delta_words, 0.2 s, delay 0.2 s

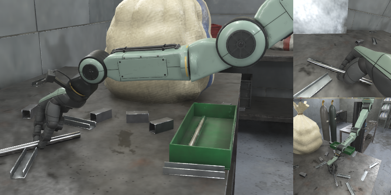R -287 354 879, -34 90 -26, -57 2 82, 4, tips 20 38 148, 22 71 150, 8 52 81, -14 49 72. Camera 373, 0 26 96, 100 1 0

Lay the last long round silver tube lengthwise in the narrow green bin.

R up 17 close 4t501511497i502490497m500501496r500501496
